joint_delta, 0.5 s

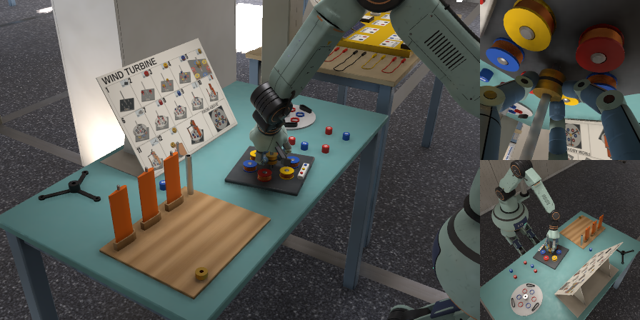R joints -6 32 107 116 -34 -144, 518 -64 56, 26 -47 -84, 89 45 3, 25, tips 0 -34 151, 11 4 147, -15 5 149. Torso joints 230. Base. Camera -2 970 713, 44 -75 -50, -86 -50 0

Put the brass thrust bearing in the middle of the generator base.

R498509486520484507485t500511497i496492496m502498499
